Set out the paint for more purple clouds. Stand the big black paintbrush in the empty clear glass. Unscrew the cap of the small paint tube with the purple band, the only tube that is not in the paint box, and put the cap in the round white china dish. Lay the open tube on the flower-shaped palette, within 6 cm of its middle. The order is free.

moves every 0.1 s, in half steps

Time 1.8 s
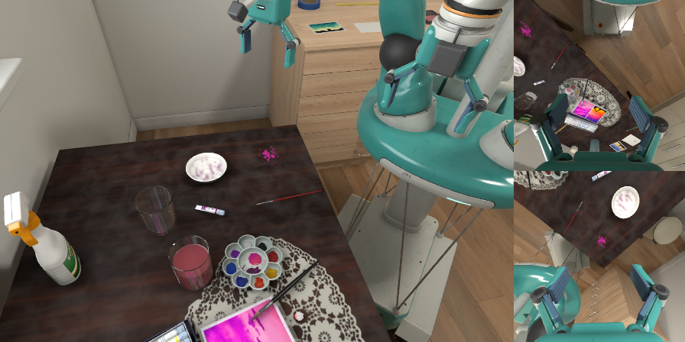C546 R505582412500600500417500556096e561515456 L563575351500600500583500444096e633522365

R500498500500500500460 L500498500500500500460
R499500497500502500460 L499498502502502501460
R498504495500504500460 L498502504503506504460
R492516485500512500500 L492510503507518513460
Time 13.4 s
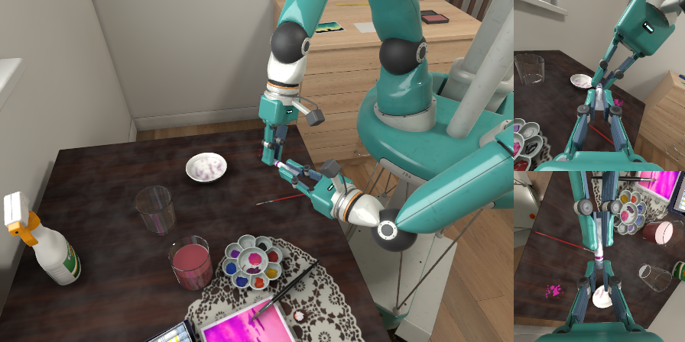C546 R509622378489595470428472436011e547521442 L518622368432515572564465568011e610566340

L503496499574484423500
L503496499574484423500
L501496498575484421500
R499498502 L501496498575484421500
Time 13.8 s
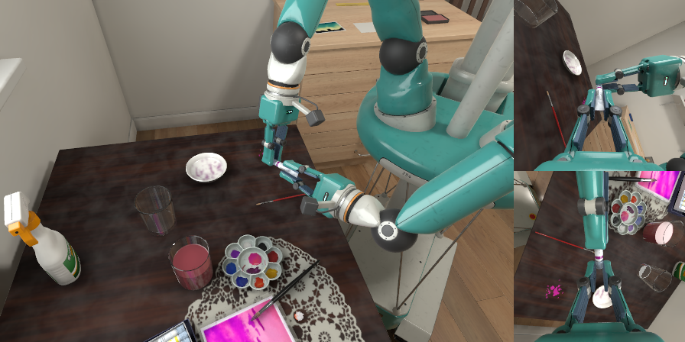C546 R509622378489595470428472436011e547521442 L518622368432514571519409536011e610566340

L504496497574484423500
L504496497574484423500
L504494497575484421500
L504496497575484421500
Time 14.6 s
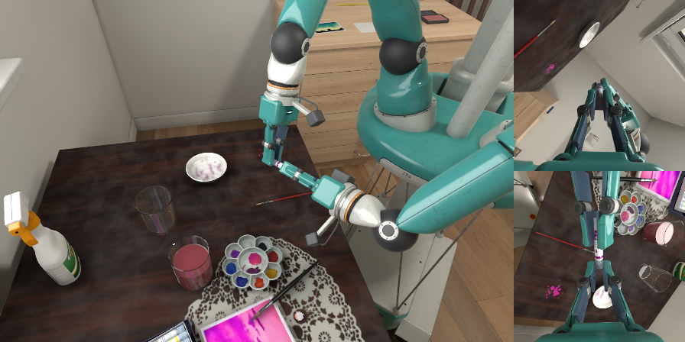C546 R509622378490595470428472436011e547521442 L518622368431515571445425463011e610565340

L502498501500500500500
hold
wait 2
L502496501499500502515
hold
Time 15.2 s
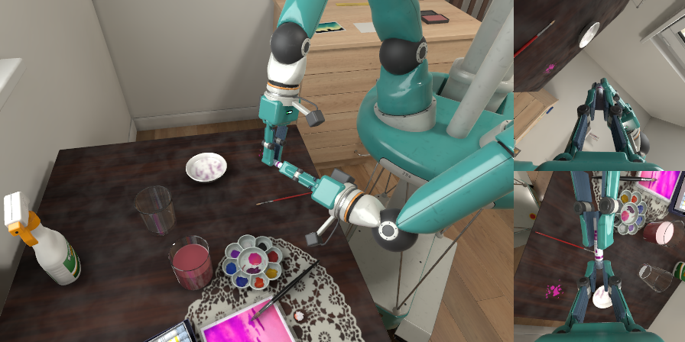C546 R509622378490595470428472436011e547521442 L518622368431514571446425462011e610566340

hold
hold
hold
hold
L500498500497500501500
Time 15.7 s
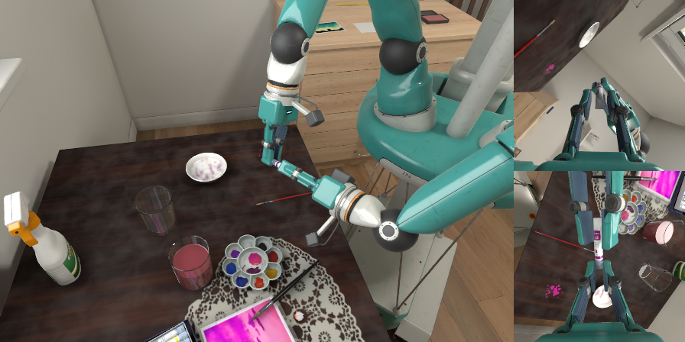C546 R508622379489595471428472436011e547521442 L518622368431514571446425462026e610565340

L501496498474506525500
L501494498447512556500
L503494499433514572500
L502496501429514574500
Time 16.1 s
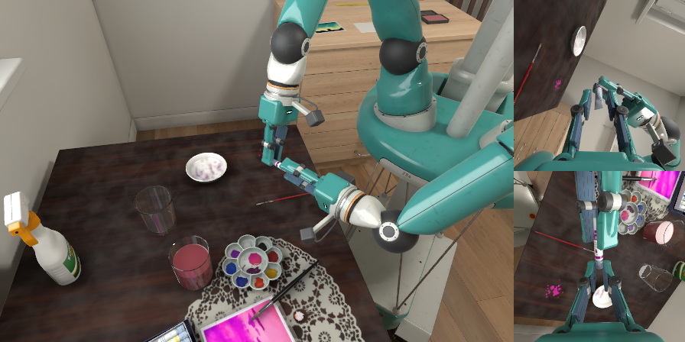C546 R509622379489595471428472436011e547521442 L518622368431514571474404494026e610566340

L500496500427514575500
L500496500427516575500
L502496501429516576500
L501498503429514576500
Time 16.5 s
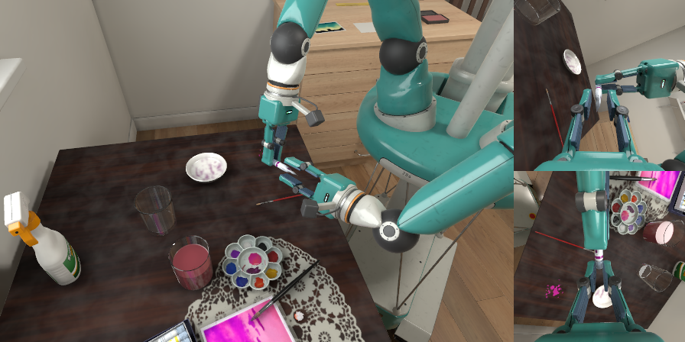C546 R509622379489595471428472436011e547521442 L518622368431514571530416545026e610565340

L501498503429514574500
L502496501429514574500
L502496501427516575500
L500496500427516575500
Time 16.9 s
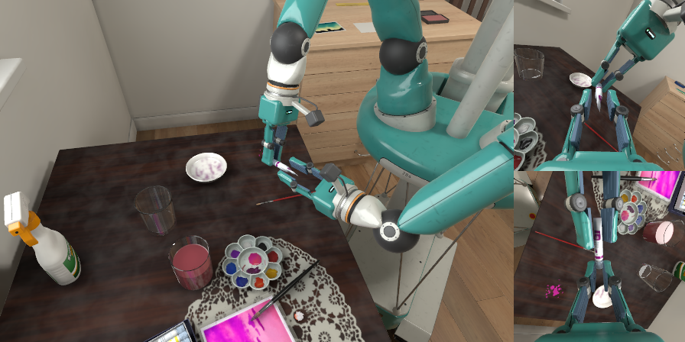C546 R509622379489595471428472436011e547521442 L519622368431514571568477570026e610565340

L499496502429514576500
L501498503429514576500
L502496501429516574500
L502496501429516574500
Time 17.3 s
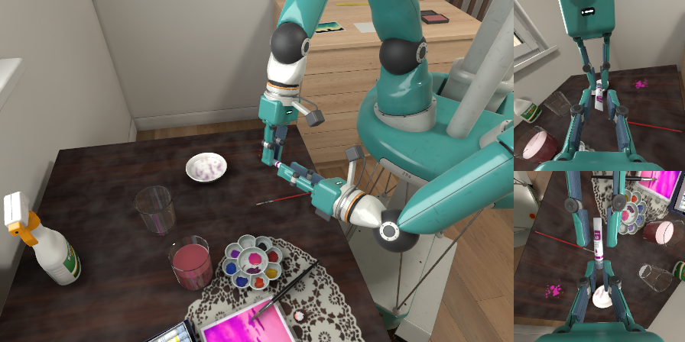C546 R509622379489595471428472436011e547521442 L518622368431514571567551554026e610565340

L499496502429514576500
L499496502427514575500
L501496503427514575500
L502496501429514576500
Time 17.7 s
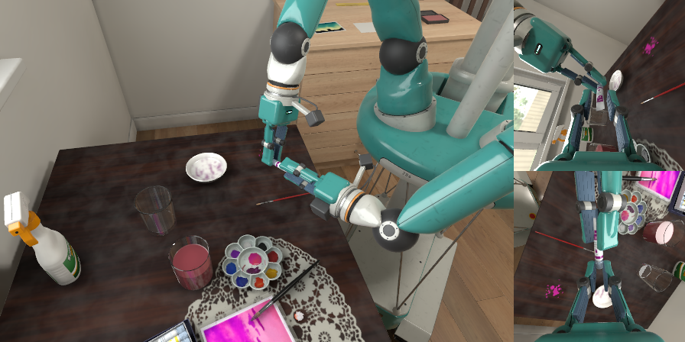C546 R509622379489595471428472436011e547521442 L518622368431514571526596507026e610565340

L502498501429516574500
L499498502428516573500
L499496502427514575500
L499496502429514576500
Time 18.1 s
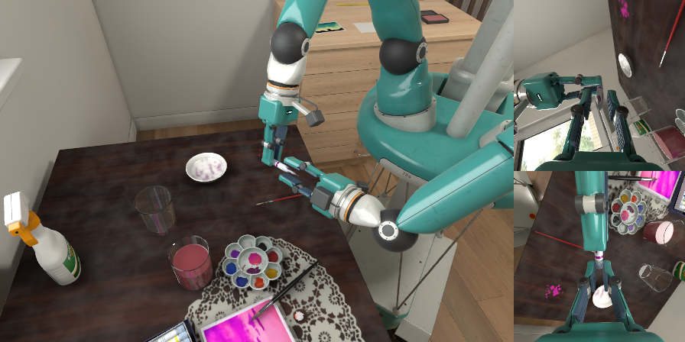C546 R509622379489595471428472436011e547521442 L518622368432514571471585455026e610565340

L500496500429514576500
L500498500429514574500
L500496500428514573500
L499496502427516575500
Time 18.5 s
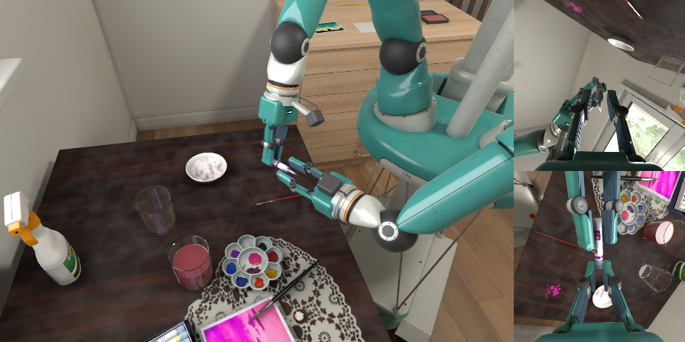C546 R509622379489595471428472436011e547521442 L518622368431514571433524430026e610566340

L499496502429516576500
L501498503430514573500
L501496503453508550500
L499496502480504522500
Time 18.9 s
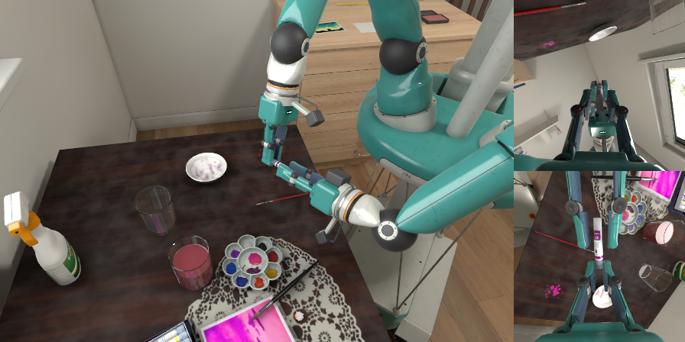C546 R509622379489595471428472436011e547521442 L518622368431514571431458441026e610566340

L500496500
hold
L502496501
hold
L500496500500500500485
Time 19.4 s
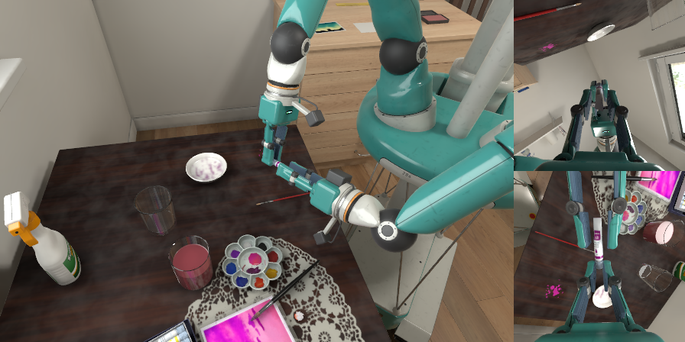C546 R509622379489595471428472436011e547521442 L518622368431514571431456442026e610566340

L500496500
hold
hold
hold
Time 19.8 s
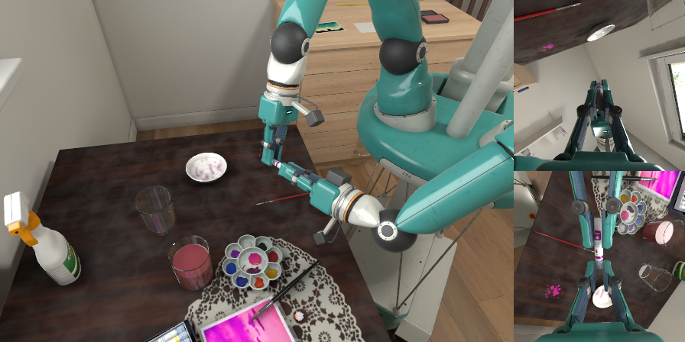C546 R508622379489595471428472436011e547521442 L518622368431514571431456442012e610566340

hold
L502496501511498487500
L502496501538492459500
L502496501562486435500
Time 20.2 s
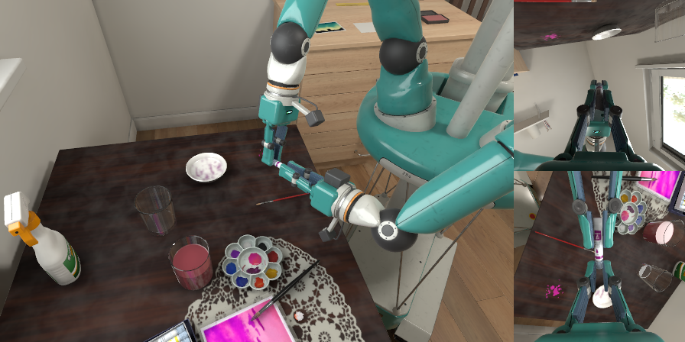C546 R509622379489595471428472436011e547521442 L518622368431514571428473436012e610566340

L500498500571486424500
L500496500574486423500
L502496501573484425500
L502496501571484424500
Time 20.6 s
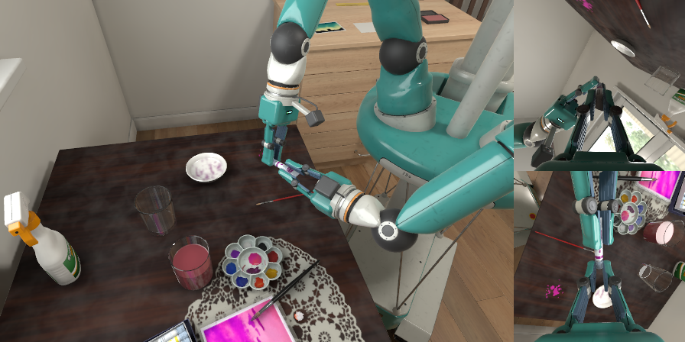C546 R509622379489595471428472436011e547521442 L518622368431514571447557437012e610566340

L502496501573486425500
L502496501574486423500
L502496501574486423500
L502496501571486424500
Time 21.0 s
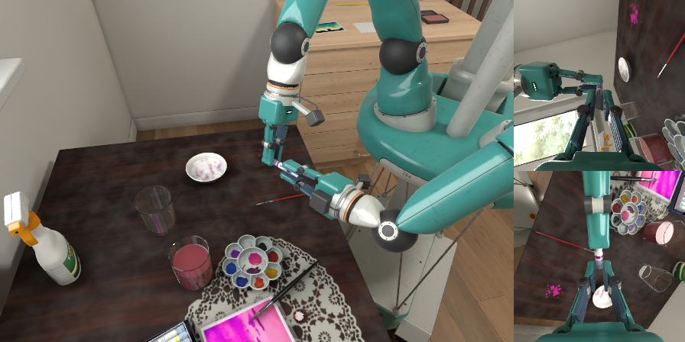C546 R509622379490595471428472436011e547521442 L518622368431514571491596473012e610566340

L502496501573486425500
L502496501574484423500
L503496499574484423500
L503496499573486425500
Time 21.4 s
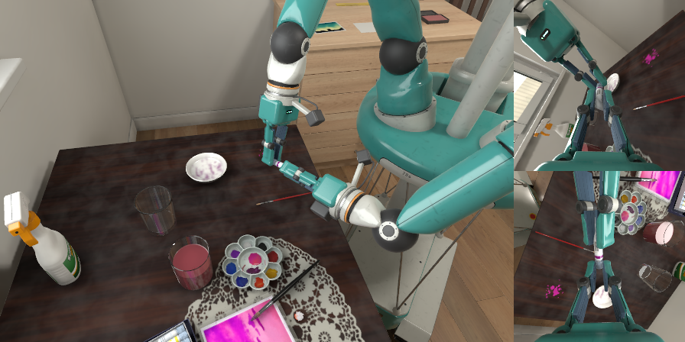C546 R509622378490595470428472436011e547521442 L518622368431514571551579534012e610565340

L503496499573486425500
L503496499571486424500
L503494499571484424500
L503494499574484423500
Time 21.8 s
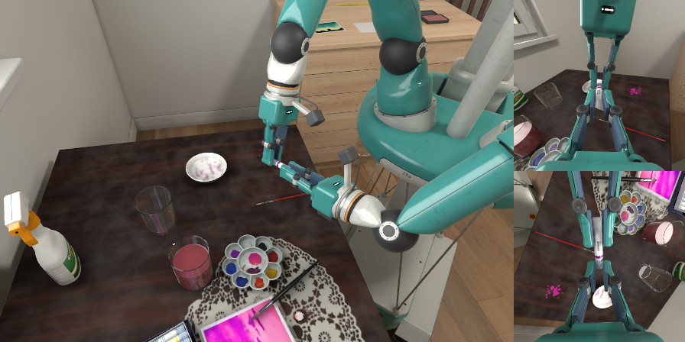C546 R509622378490595470428472436011e547521442 L518622368431514571572513568012e610565340

L503496499574484423500
L503496499573486425500
L504496497573486425500
L504496497562488435500
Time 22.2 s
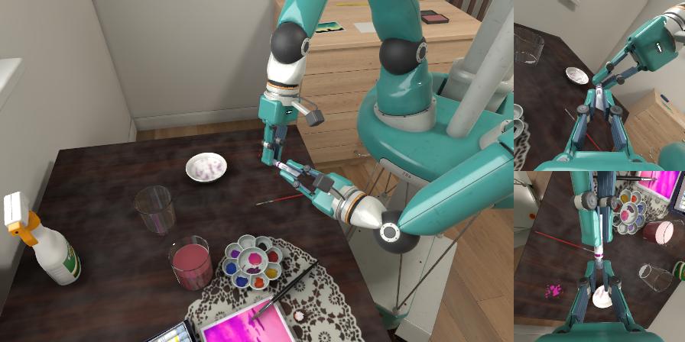C546 R508622379489595471428472436011e547521442 L519622367431514571552440561012e611566340

L502496501534492463500
hold
hold
L500496500
R499496502500500500507
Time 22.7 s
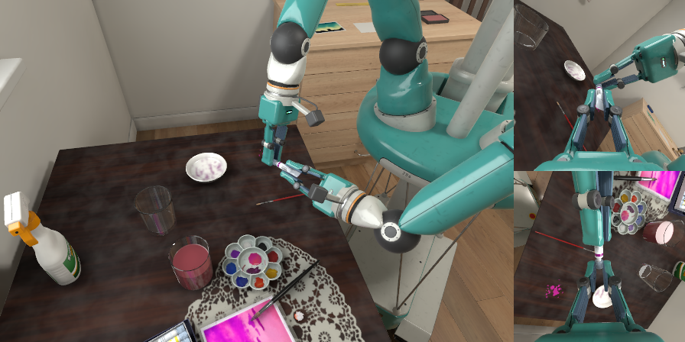C546 R509622379489595471428472436011e547521442 L519622367431514571544430556012e611565340

R498496504
R496498509
R485500517
R468506529504500500500
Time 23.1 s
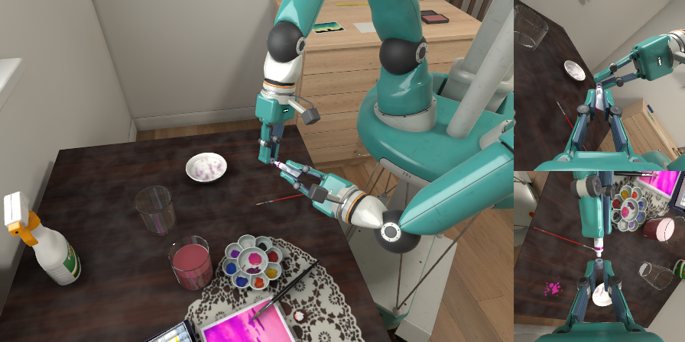C546 R506622381489595471428472436011e546521442 L519622367431514571544430556012e611565340

R445514544508500497500
R424526554513502496500
R409538557517502493500
R401546556520502492500
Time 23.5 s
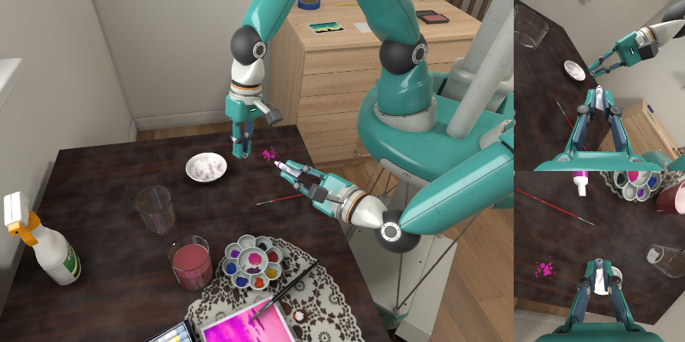C546 R489629392494598481427483434011e538527441 L519622367431514571544430557012e611565340

R398548557521504493500
R404552555521504495500
R420560549520502496500
R438564539518502495500
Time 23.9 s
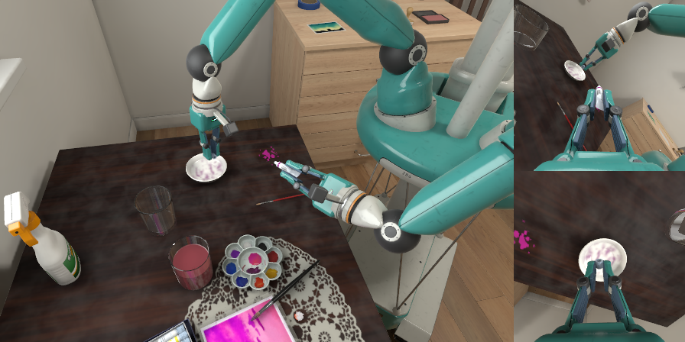C546 R471640402498600493425495434011e524542437 L519622367431514571544430557012e611565340

R464564522513502497500
R484558510507500499500
R496542500
R498524499
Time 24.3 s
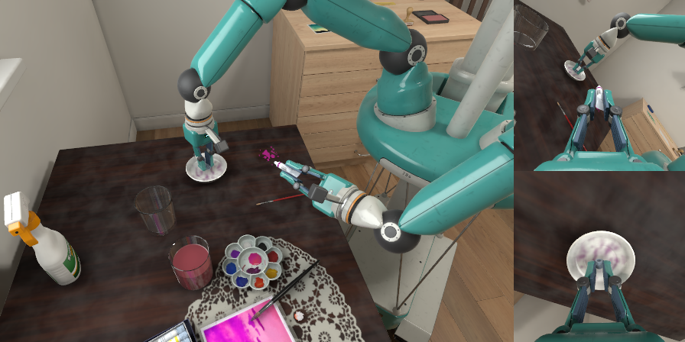C546 R466654405500600500425500434011e517553434 L519622367431514571544430556012e611565340

R500510500
R502502501
hold
hold
hold
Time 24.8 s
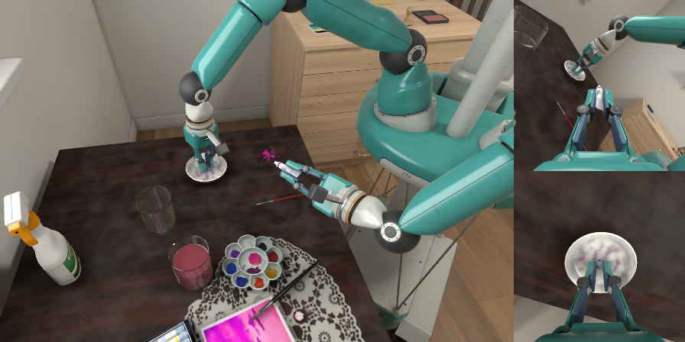C546 R466655405500600500425500434011e517554433 L519622367431514571544430556012e611565340

R500496500500500500525
hold
hold
R502498501
hold
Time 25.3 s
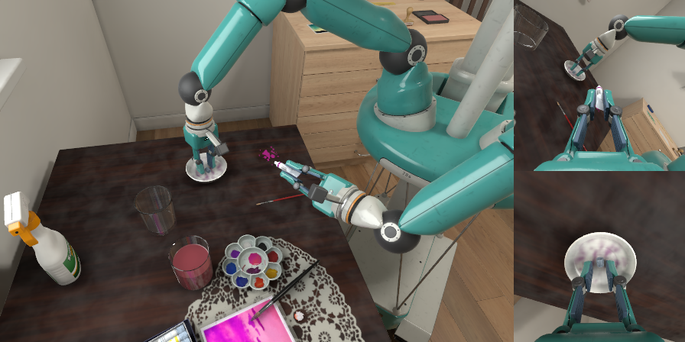C546 R466655405500600500425500434029e517554433 L519622367431514571544430556012e611565340

hold
R502494501
R500488500
R501476498
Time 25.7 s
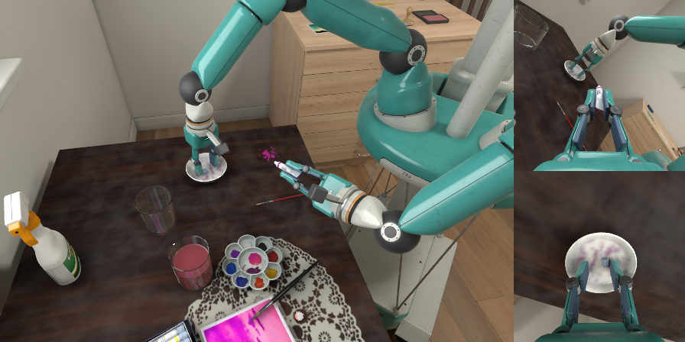C546 R466655405500600500425500434036e517554433 L519622367431514571544430556012e611565340

R504458497497500501500
R517440493494500504500
R539426484488500505500
R563422471484498505500
